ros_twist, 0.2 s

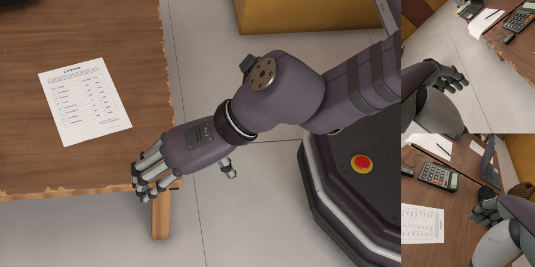R 683 -209 543, -3 2 -100, 97 -26 -4, 114, tips 15 -24 137, 21 109 141, 4 109 141, -13 110 136, -28 111 118. L 630 245 562, 0 0 -100, -100 0 0, 114, tips 15 24 137, 21 -109 141, 4 -109 140, -13 -110 136, -28 -111 118. Camera 730 756 1400, -13 -57 -81, -99 13 6

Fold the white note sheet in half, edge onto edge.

right_twist: {linear: {x: 0.120, y: 0.100, z: -0.146}, angular: {x: 0.03, y: 0.07, z: -0.60}}
right_gripper: {position: 0.114}
right_thumb: {thumb_x: 0.000, thumb_y: 0.000, thumb_z: 0.000}
right_index: {index_x: 0.000, index_y: 0.000, index_z: 0.000}
right_middle: {middle_x: 0.000, middle_y: 0.000, middle_z: 0.000}
right_ring: {ring_x: 0.000, ring_y: 0.000, ring_z: 0.000}
right_little: {little_x: 0.000, little_y: 0.000, little_z: 0.000}
left_twist: {linear: {x: -0.001, y: 0.002, z: -0.001}, angular: {x: 0.00, y: 0.00, z: 0.00}}
left_gripper: {position: 0.114}
left_thumb: {thumb_x: 0.000, thumb_y: 0.000, thumb_z: 0.000}
left_index: {index_x: 0.000, index_y: 0.000, index_z: 0.000}
left_middle: {middle_x: 0.000, middle_y: 0.000, middle_z: 0.000}
left_ring: {ring_x: 0.000, ring_y: 0.000, ring_z: 0.000}
left_little: {little_x: 0.000, little_y: 0.000, little_z: 0.000}
